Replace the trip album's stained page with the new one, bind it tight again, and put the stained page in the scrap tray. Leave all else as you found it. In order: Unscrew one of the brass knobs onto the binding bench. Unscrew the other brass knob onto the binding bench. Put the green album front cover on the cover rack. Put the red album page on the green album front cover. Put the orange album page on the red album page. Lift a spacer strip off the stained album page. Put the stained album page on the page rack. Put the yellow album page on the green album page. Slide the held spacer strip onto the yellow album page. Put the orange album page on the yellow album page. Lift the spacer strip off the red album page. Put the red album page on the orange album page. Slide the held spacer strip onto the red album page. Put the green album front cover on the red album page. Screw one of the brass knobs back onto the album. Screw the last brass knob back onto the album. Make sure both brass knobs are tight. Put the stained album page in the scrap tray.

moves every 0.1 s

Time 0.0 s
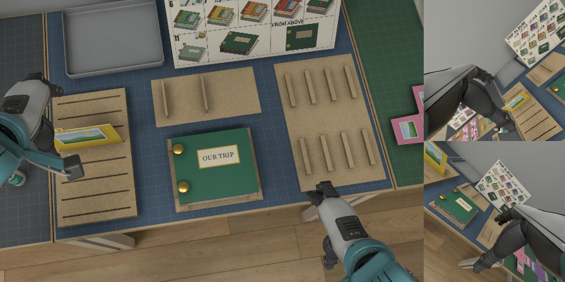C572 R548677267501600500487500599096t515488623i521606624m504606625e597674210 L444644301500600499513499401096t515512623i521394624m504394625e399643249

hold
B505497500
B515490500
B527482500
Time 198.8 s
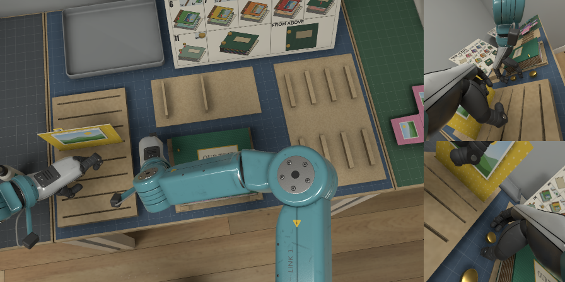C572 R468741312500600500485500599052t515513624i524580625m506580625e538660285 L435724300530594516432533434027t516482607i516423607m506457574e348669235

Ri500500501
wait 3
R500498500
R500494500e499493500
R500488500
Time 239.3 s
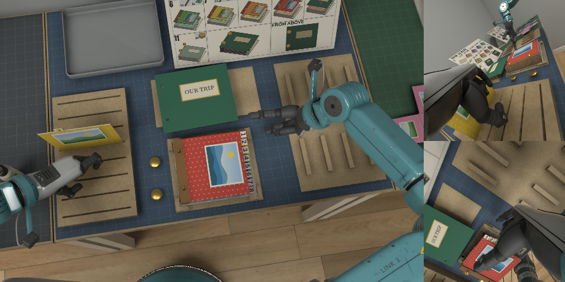C572 R531723330409542502542591498072t515488623i515606623m506544575e596667264 L435724301530594516432533434027t516482607i516423607m506457574e341675244

Rt500515502i500484502
Rt500516501i500483501
Rt500512500i500487500
Rt500510500i500488500
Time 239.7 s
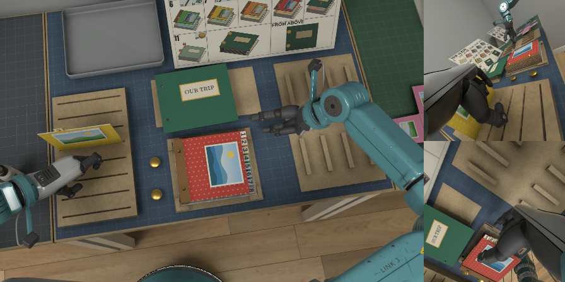C572 R531723330409542502542591498045t515505625i515587625m506544575e596667264 L435724301530594516432533434027t516482607i516423607m506457574e341675244

Rt500512500i500487500
Rt500513500i500488500
Rt500511500i500488500
Rt500509500i500488500
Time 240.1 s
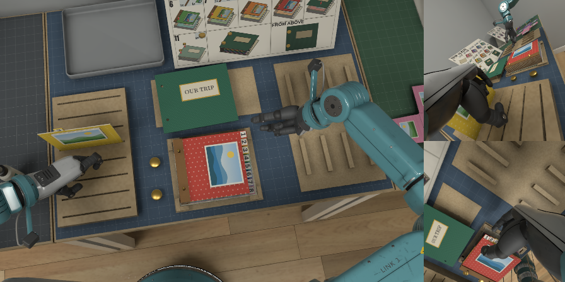C572 R531723330409542502542591498024t515519625i516572625m506544575e596667264 L435724301530594516432533434027t516482607i516423607m506457574e341675244

Rt500509500i500488500
Rt500510500i500495500
Rt500510500i500495500
Rt500503499i500494499m500500499
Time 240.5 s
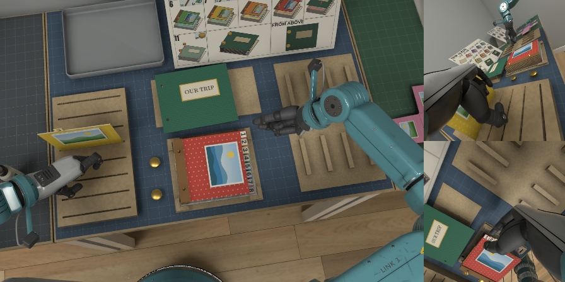C572 R531723330409542502542591498008t515530625i516562626m506544575e596667264 L435724301530594516432533434027t516482607i516423607m506457574e341675244

Ri500499500m501500500
Rt500501500i500499500
Rt500509498i501494498m500500499
Rt500499500i500499500
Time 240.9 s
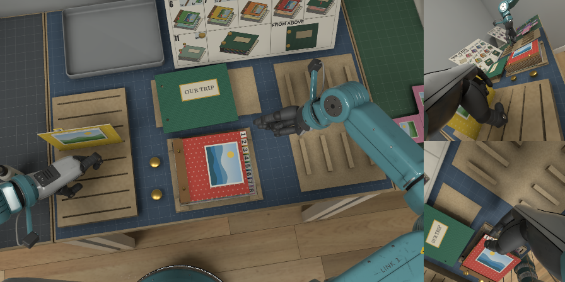C572 R531723330409542502542591498003t515533624i516558625m507544574e596667264 L435724301530594516432533434027t516482607i516423607m506457574e341675244

Rt500499500m499500500
Rt500504499i500497499m500500499
Rt500501501i500502501m500500501
Rt500504499i500497499m501500500
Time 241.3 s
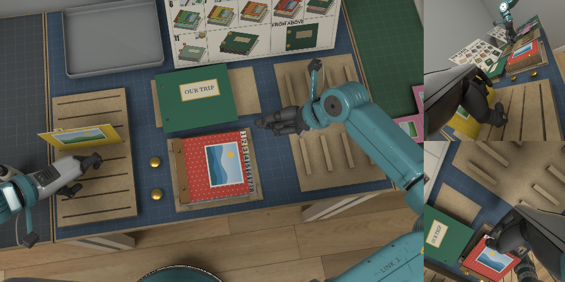C572 R531723330409542502542591498000t515536623i516556625m506544573e596667264 L435724301530594516432533434027t516482607i516423607m506457574e341675244

R500501499t500498501i500504501m500500501
R499503499i500503500
R498505499
R498506499
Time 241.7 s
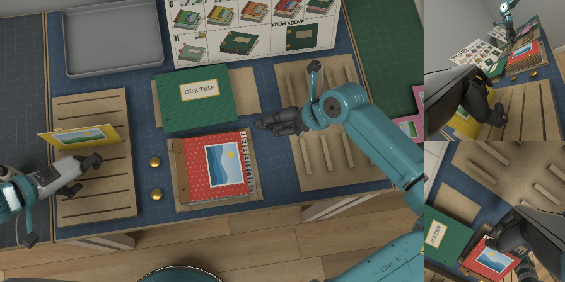C572 R530724330409542502542591498002t515534624i516559625m506544574e596668264 L435724301530594516432533434027t516482607i516423607m506457574e341675244

R498507498
R497507498
R497507499
R498507499
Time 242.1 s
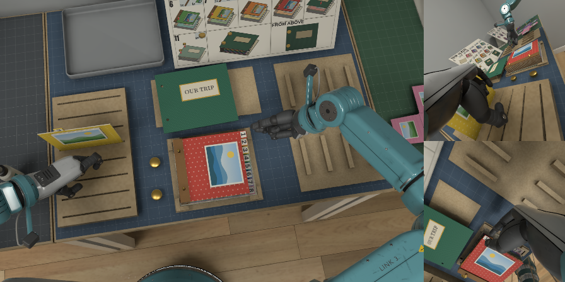C572 R529727329409542502542591498003t515534624i516560625m506544574e596668265 L435724301530594516432533434027t516482607i516423607m506457574e341675244

R498508498
R498508498
R498508498
R499508498
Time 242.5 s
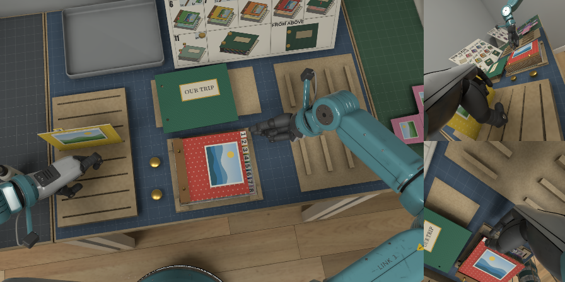C572 R528731328409542502542591498003t515534624i516560625m506544574e595669265 L435724301530594516432533434027t516482607i516423607m506457574e341675244

R499507499
R499506499
R499505499
R499503499
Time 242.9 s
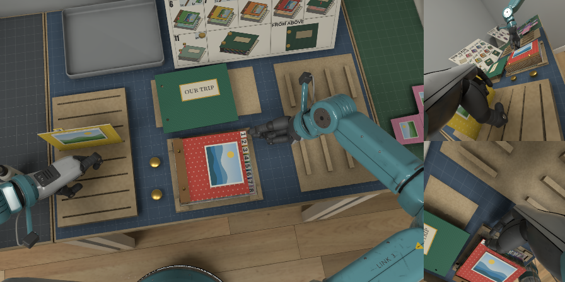C572 R528733328409542502542591498003t515534624i516560625m506544574e595670265 L435724301530594516432533434027t516482607i516423607m506457574e341675244

hold
hold
R499501500501500499500
R497501500
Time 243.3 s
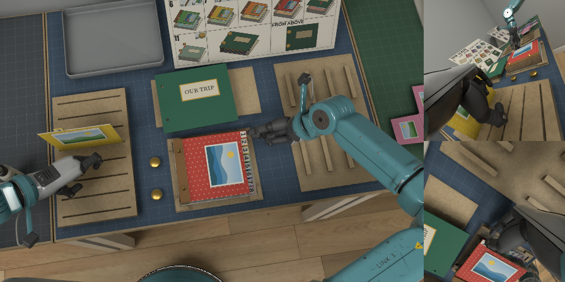C572 R527734328410543503543590499003t515534624i516560625m506544574e595670266 L435724301530594516432533434027t516482607i516423607m506457574e341675244

R495501501
R493501501
R492501501
R492501500
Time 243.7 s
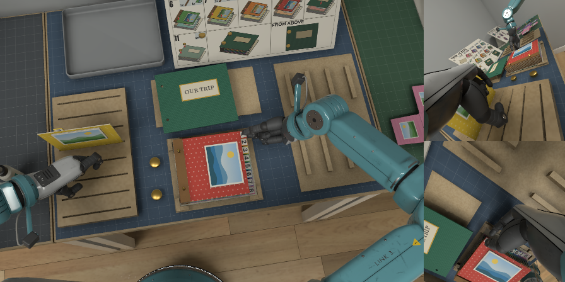C572 R524734328410543503543590499003t515534624i516560625m506544574e594670267 L435724301530594516432533434027t516482607i516423607m506457574e341675244

R493501500
R493500501
R494500501
R496500500
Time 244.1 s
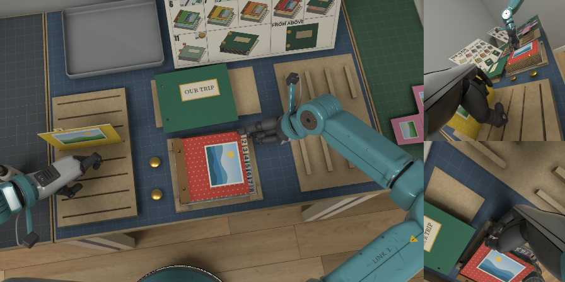C572 R522735328410543503543590499003t515534624i516560625m506544574e593670269 L435724301530594516432533434027t516482607i516423607m506457574e341675244

hold
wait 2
Rt500505500i500497500
hold
Rt500505500i500496500
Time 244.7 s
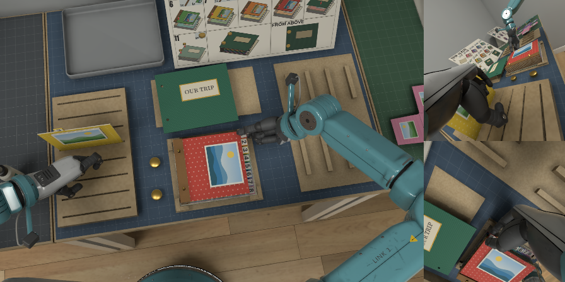C572 R522735328410543503543590499000t515536624i516558625m506544574e593670269 L435724301530594516432533434027t516482607i516423607m506457574e341675244

Rt500505500i500496500
Rt500499500i500496501
Ri501496500
Rt500504499
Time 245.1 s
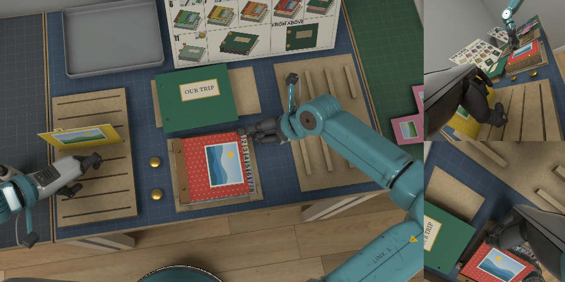C572 R522734328410543503543590499000t515537625i516555626m506544574e593670269 L435724301530594516432533434027t516482607i516423607m506457574e341675244

Rt501512497i502492496m500500498
Rt502520494i502490495m500500497
Rt502520493i502487494m500500497
Rt502517494i502487494m500500497
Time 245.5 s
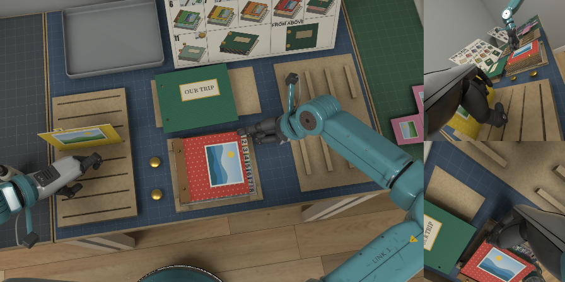C572 R521734328410543503543590499000t516541624i517553625m506544572e593670269 L435724301530594516432533434027t516482607i516423607m506457574e341675244

Rt501515494m500500497
R501501500500499500500m500500497
R501500500500499502500m500500497
R501499500500500504500
